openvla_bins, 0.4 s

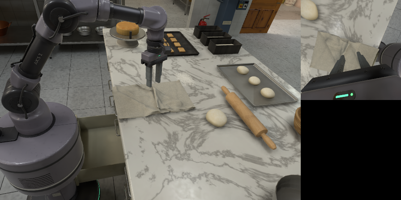R 14 -81 866, -3 82 57, -70 40 -60, 45. Camera 1533, 9 -75 -65

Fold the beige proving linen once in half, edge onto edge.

143 178 163 111 219 190 79
